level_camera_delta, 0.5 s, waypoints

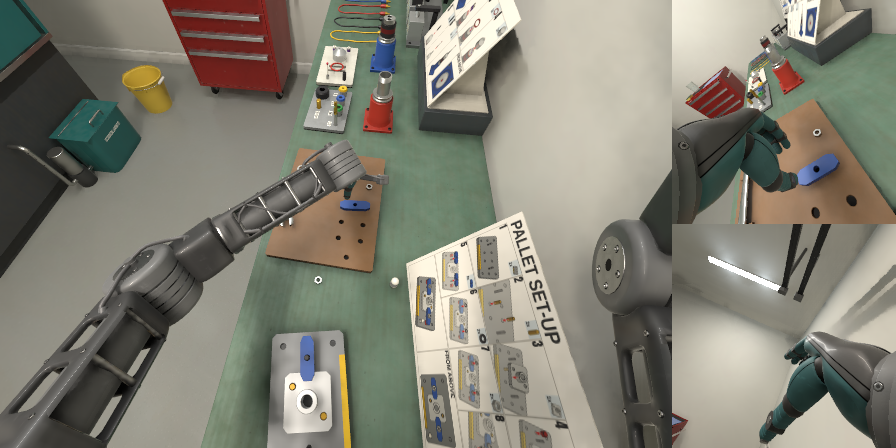R 199 -95 359, -13 37 92, 5 -92 38, 96, tips 15 -12 123, 21 106 124, 4 106 125, -13 107 122. L 30 595 453, 0 100 0, -5 0 -100, 38, tips 15 -20 125, 24 -74 125, 7 -74 125, -10 -40 66. Base. Head 6 60. Camera 1597, 0 87 50, 100 0 0

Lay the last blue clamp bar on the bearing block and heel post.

R500500500i500500500r500500500 L524558495500500500504t500502500i500498500m500498500r500500500 B500500500
